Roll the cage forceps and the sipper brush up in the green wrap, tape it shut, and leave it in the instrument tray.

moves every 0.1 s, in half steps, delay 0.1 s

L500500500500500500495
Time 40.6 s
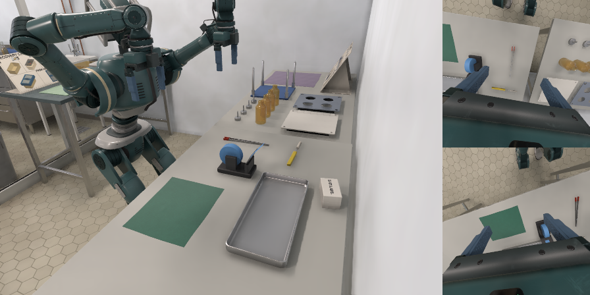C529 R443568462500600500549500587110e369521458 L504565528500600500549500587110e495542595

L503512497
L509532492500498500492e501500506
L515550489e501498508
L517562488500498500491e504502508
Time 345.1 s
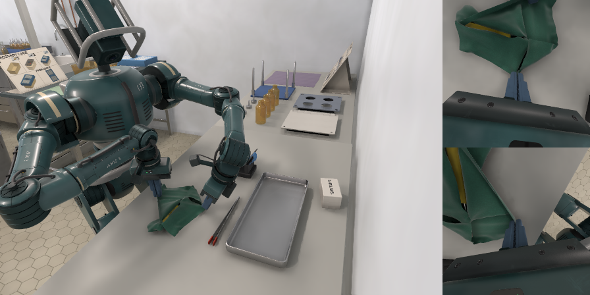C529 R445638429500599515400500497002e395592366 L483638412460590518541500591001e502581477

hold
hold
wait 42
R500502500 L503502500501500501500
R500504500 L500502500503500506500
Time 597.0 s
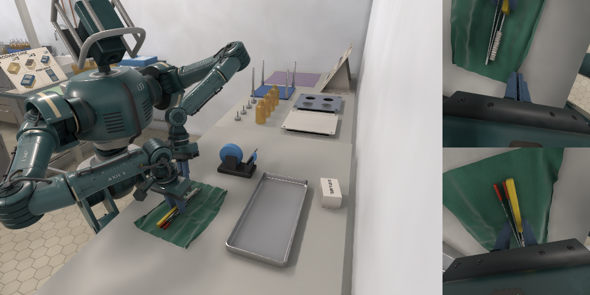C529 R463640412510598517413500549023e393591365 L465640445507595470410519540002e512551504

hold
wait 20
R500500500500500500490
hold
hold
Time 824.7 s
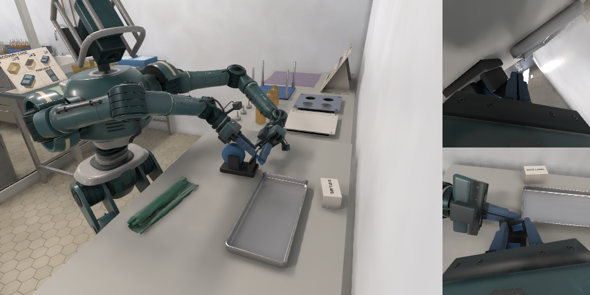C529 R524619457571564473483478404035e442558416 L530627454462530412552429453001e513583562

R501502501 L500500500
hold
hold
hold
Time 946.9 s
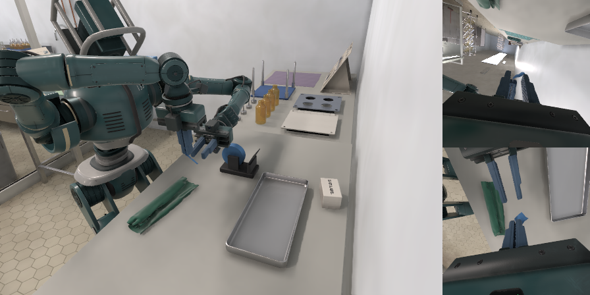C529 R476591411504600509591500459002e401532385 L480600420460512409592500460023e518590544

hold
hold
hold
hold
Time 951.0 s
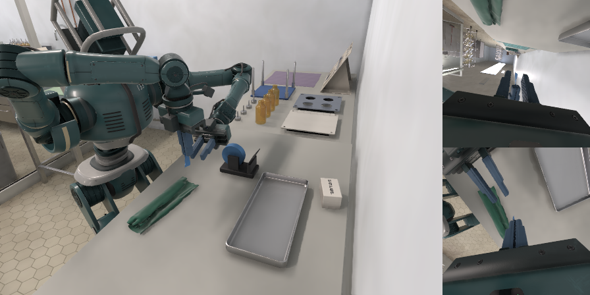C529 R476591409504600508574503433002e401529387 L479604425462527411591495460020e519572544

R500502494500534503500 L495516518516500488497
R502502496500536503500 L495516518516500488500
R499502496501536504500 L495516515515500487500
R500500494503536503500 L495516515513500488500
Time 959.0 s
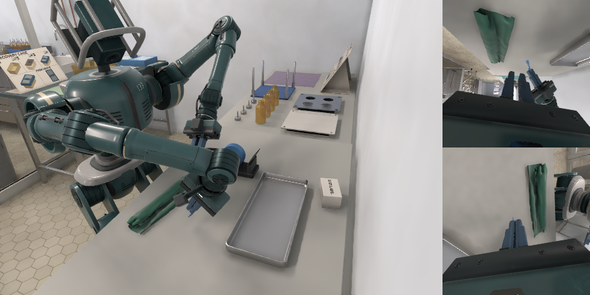C529 R476625395458582539430443543002e427563387 L475612433473559424588483455010e506534533

L489474470483500505500e509512492
L489470464480498505500e516522494
L495466462478496506500e517524495
L499462463477492505500e516522494
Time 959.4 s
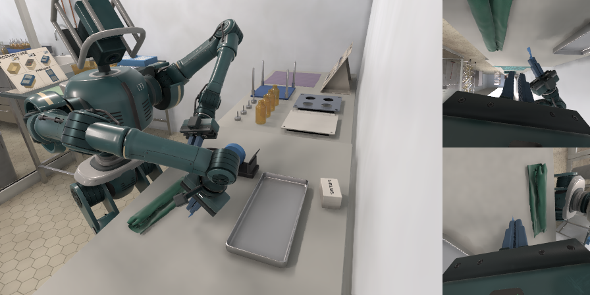C529 R476625395458582539430443543002e427563387 L473606427472549417589480459010e508537531

L505460461479490503500e517526492
L512462460479486500500e517528492
L522466461480482499500e516530491
L529472466483480499500e516532491
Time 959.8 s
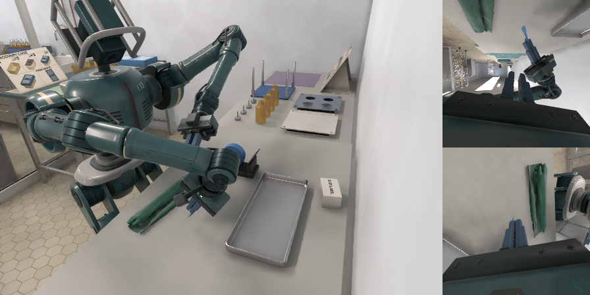C529 R476626395458582539430443543002e427563387 L475598418480536409593476471010e511542529

L537478469489476497500e517534492
L541490474496474496500e517536492
L543500482502474493500e517536492
L544512489507474493500e516538494
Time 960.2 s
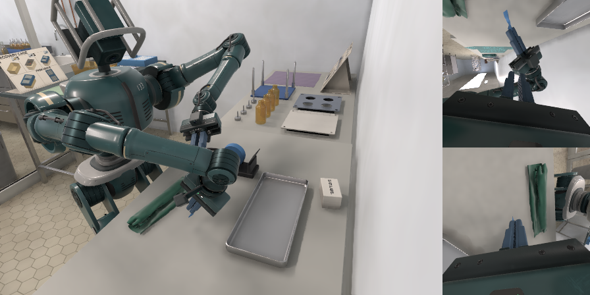C529 R476625395458582539430443543002e427563387 L483596413498532405595472488010e515549528

L543524499516476494500e514538495
L536536507524480494500e513538496
L528540515530484494500e512536495
L517550525536490497500e512536495
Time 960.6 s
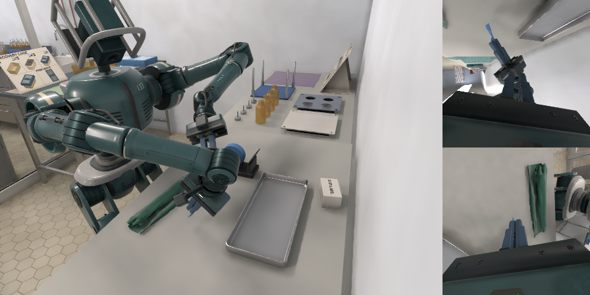C529 R476625395458582539430443543002e427563387 L491602414513546412595469498010e517557527

L507554531540498499500e510536496
L495554537541504501500e509534498
L485552540541510503500e507534499
L475544541538516506500e506530500
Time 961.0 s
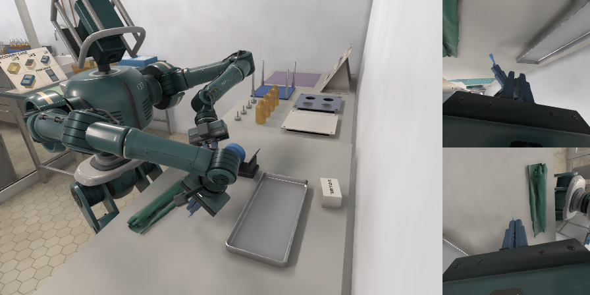C529 R476626395458582539430443543002e427563387 L490613422512569428595471488010e519564526

L468538545536520507500e506530500
L465532545533522510500e503528497
L463526542529524511500e503524500
L463520539525524513500e501522499
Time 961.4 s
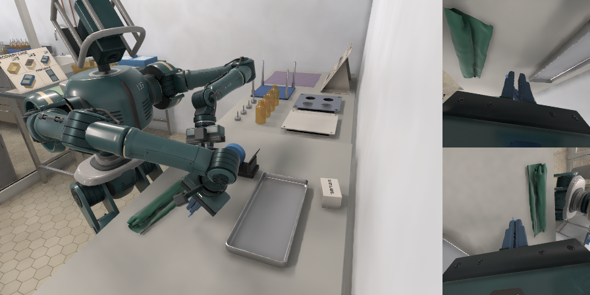C529 R476626395458582539430443543002e427563387 L482620432495585448593485465010e520569527

L464514538522524512500e503520503
L469508531518522511500e503516503
L473504527514520509500e501514501
L478500520510516508500
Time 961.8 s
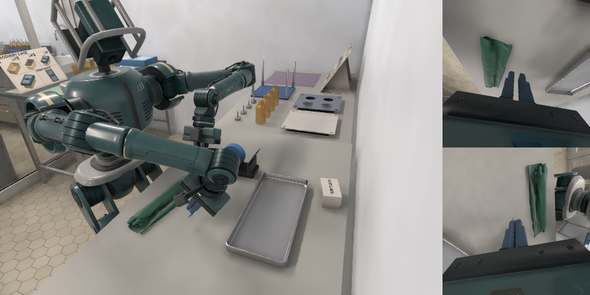C529 R476626395458582539430443543002e427564387 L477622438482590459588495452010e521573527

L484500515507510507500
L491502508504506504500
hold
L500500500
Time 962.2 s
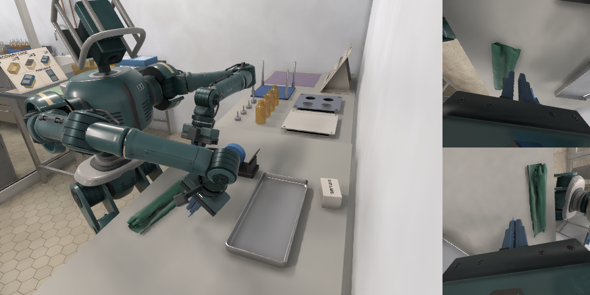C529 R476625395458582539430443543002e427564387 L474622440477590463585500447010e521574527

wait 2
L493508490506500497497
L487518477512500492503
L483522472515500489504
L483522472516500491500
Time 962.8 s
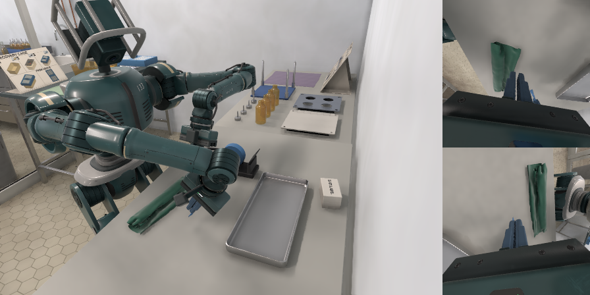C529 R476625395458582539430443543002e427564387 L473624437480593468585500447012e520573518

L484520474516500491503
L483520475515500489506
L481520474515500489500
L481522474515500489504
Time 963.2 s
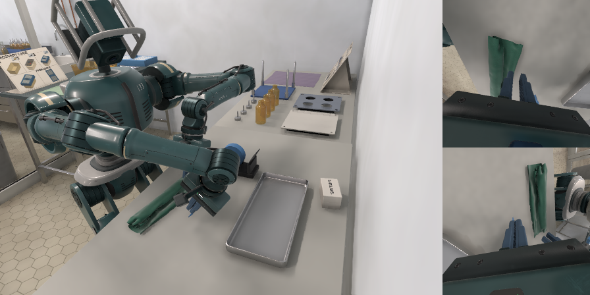C529 R476625395458582539430443543002e427564387 L469628432487597479585500447014e517571504

L483522475516500491500
L484520477516500491500
L488518481512500492500
L491516487507500493500
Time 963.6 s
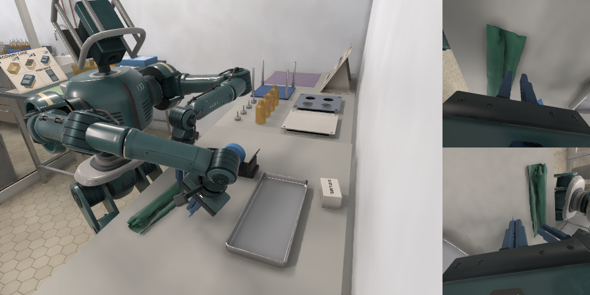C529 R476625395458582539430443543002e427564387 L466633426494599490585500447018e512571492

L493516490506500495500
L493514490507500496500
L495514488507500496500
L493514490507500496500
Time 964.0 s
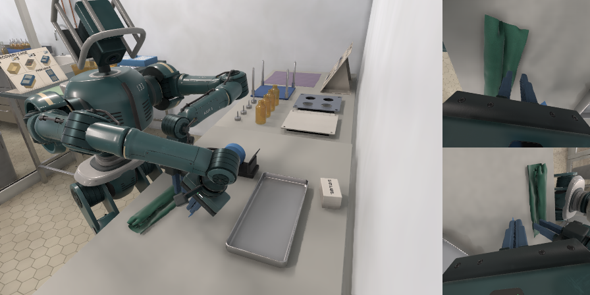C529 R476625395458582539430443543002e427564387 L464636424497600495585500447018e509571486

L495516491506500495500
L495514491506500495500
L496510493
hold
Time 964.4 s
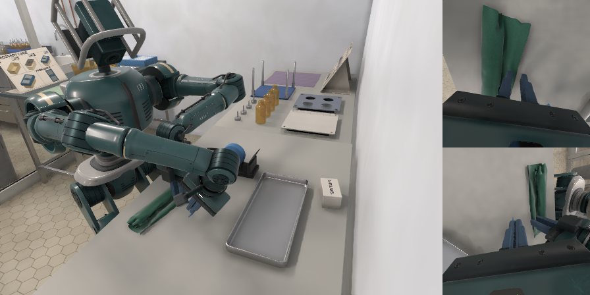C529 R476625395458582539430443543002e427564387 L463639422501600500585499447018e506572482

hold
hold
hold
L497502500
L496504501
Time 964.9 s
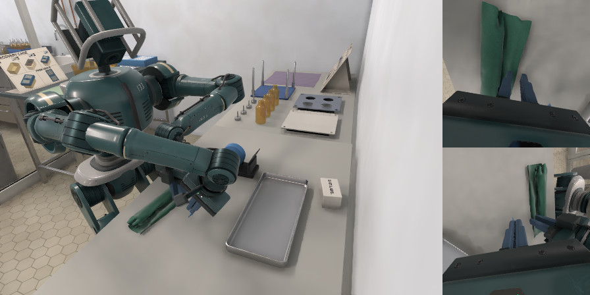C529 R476625395458582539430443543002e427564387 L463639422501600500585499447018e506572482

L494506503
L497506503
L499506501
L499506501
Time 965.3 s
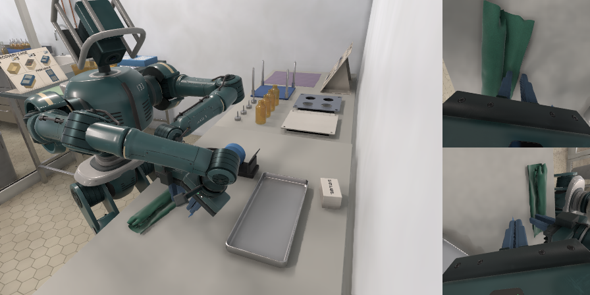C529 R476625395458582539430443543002e427564387 L462640422501600500585499447018e506573482

L500506500
L500506500
hold
hold
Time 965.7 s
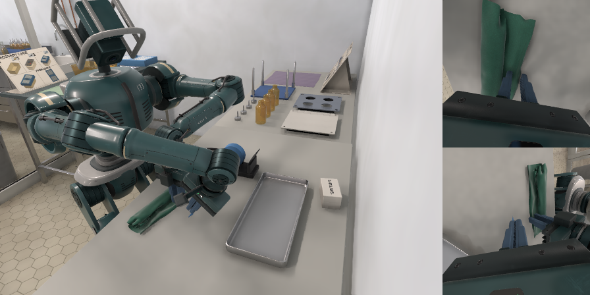C529 R476625395458582539430443543002e427564387 L462641422501600500585499447018e506574482

L500502500500500500497
L499502501
hold
hold
L500502500500500500497
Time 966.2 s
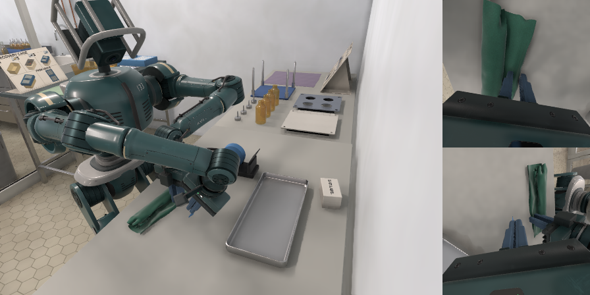C529 R476625395458582539430443543002e427564387 L462641423500600500585499447015e506574482

hold
L499502501
hold
hold
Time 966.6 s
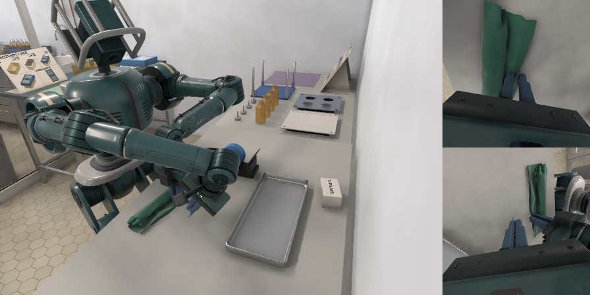C529 R476625395458582539430443543002e427564387 L462641423500600500585499447012e506574482

L501502501500500500497
hold
L500502500
hold
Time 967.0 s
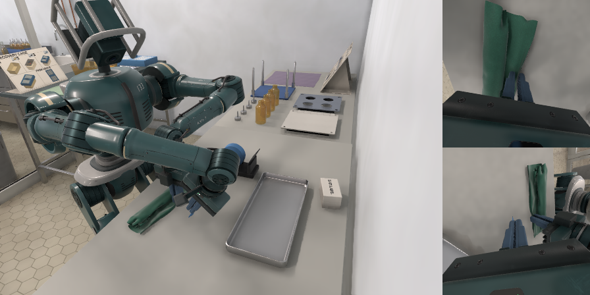C529 R476625395458582539430443543002e427564387 L462641423500600500585500447008e506574482

L500502500500500500497
L499502501
L499502501500500500505
L499500501
